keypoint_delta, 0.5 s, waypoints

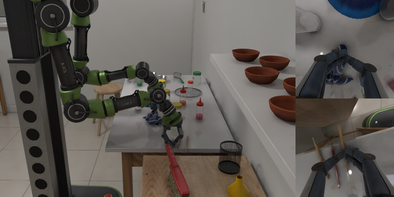R 103 710 1237, 0 100 0, -98 0 22, 0, tips 0 -9 145, 12 7 147, -12 9 146. L 37 692 1590, 0 100 0, 97 0 23, 0, tips 0 2 141, 12 -3 143, -12 -7 145. Base. Camera 728, 0 37 93, 100 1 0

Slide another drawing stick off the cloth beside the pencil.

R500500500510501497490501501t500495500i500506500m500505500 Lt500488494i500509496m500515493 B500500500
